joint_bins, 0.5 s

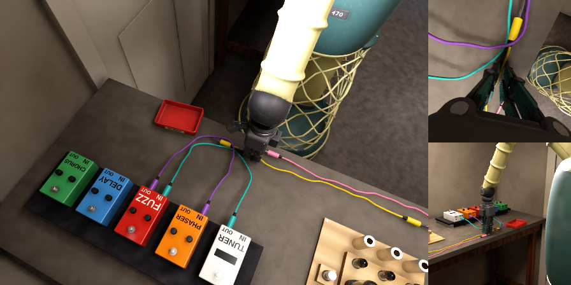R joints 142 -15 6 114 17 -28 90, 659 -85 889, 0 0 -100, -100 3 0, 12. Torso joints 606. Camera 1002 -72 1575, -42 -17 -89, -39 92 1

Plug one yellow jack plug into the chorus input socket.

125 129 127 128 128 130 127 27 128
